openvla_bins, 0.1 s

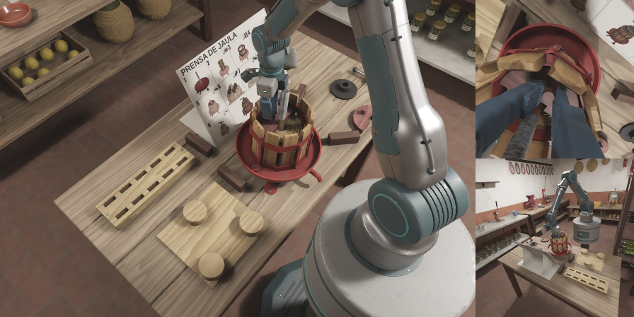R 103 -144 1093, 8 63 77, 38 -73 56, 17. Base. Camera 1029, -1 -55 -83

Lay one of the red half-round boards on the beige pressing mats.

128 128 128 128 128 127 92 128 128 128
